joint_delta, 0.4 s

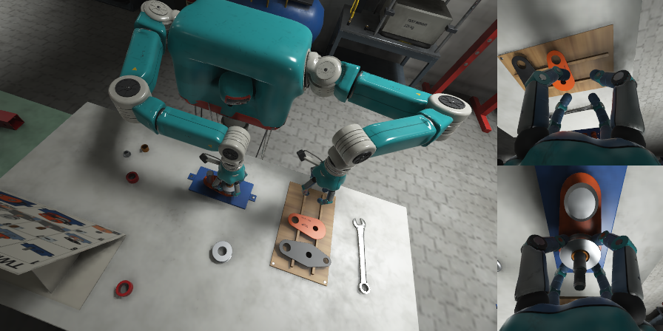R joints 86 4 -75 80 81 -88 -44, 360 105 36, 0 0 -100, -72 69 0, 46, tips 0 -30 122, 30 0 122, 0 30 122, -30 0 122. L joints 55 92 -46 131 -81 88 -94, 334 360 133, 0 0 -100, -84 -54 0, 43, tips 0 28 123, 28 0 123, 0 -28 123, -28 0 123. Torso joints 430. Base. Camera 721 198 703, -57 -7 -82, -31 94 13

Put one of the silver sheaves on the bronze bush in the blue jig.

R543517549519539453510511t500492500i508500500m500507500r492500500 L500500500500500500500501t500500500i499500500m500500500r500500500 B500500500
